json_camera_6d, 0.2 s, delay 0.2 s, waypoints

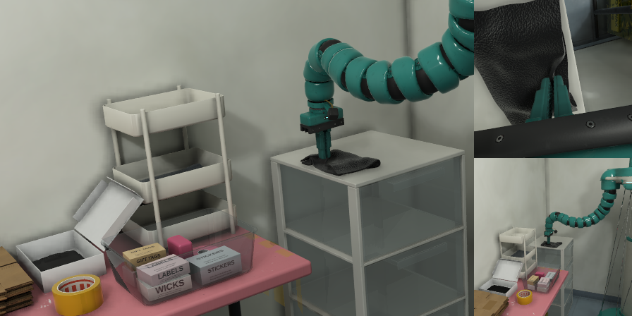R 237 -12 1984, 11 94 32, -87 25 -42, 5. Camera 679, -10 -96 -26
{"arm": {"position": [0.237, -0.012, 1.984], "rotation": [0.477, 0.236, -0.846, -0.872, 0.249, -0.422], "gripper": 0.005}}

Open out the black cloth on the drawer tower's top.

{"arm": {"position": [0.259, -0.035, 1.993], "rotation": [0.460, 0.237, -0.856, -0.881, 0.003, -0.473], "gripper": 0.000}}
